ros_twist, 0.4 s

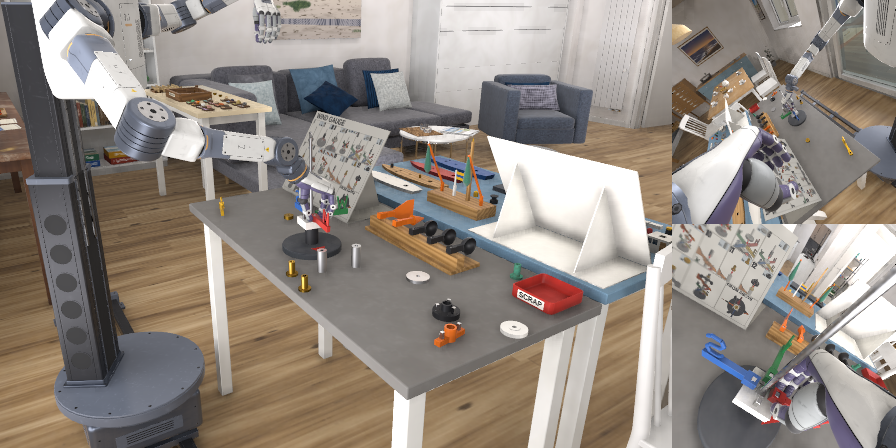R 596 -173 103, 0 10 -99, 90 43 4, 16, tips 15 29 124, 21 60 126, 4 59 125, -13 56 122, -28 55 109. L 421 400 513, -13 -5 -99, -38 93 0, 28, tips 15 -25 124, 21 -69 125, 4 -69 125, -13 -69 122, -28 -71 109. Base. Camera 584 -1531 598, 4 93 -36, 100 -4 0

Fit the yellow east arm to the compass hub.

right_twist: {linear: {x: 0.000, y: 0.000, z: 0.000}, angular: {x: 0.00, y: 0.00, z: 0.00}}
right_gripper: {position: 0.029}
right_thumb: {thumb_x: 0.000, thumb_y: -0.005, thumb_z: 0.000}
right_index: {index_x: 0.000, index_y: 0.017, index_z: -0.003}
right_middle: {middle_x: 0.000, middle_y: 0.019, middle_z: 0.000}
right_ring: {ring_x: 0.000, ring_y: 0.025, ring_z: 0.000}
right_little: {little_x: 0.001, little_y: 0.031, little_z: 0.000}
left_twist: {linear: {x: 0.000, y: 0.000, z: 0.000}, angular: {x: 0.00, y: 0.00, z: 0.00}}
left_gripper: {position: 0.028}
left_thumb: {thumb_x: 0.000, thumb_y: 0.000, thumb_z: 0.000}
left_index: {index_x: 0.000, index_y: 0.000, index_z: 0.000}
left_middle: {middle_x: 0.000, middle_y: 0.000, middle_z: 0.000}
left_ring: {ring_x: 0.000, ring_y: 0.000, ring_z: 0.000}
left_little: {little_x: 0.000, little_y: 0.000, little_z: 0.000}
cmd_vel: {linear: {x: 0.000, y: 0.000}, angular: {z: 0.000}}
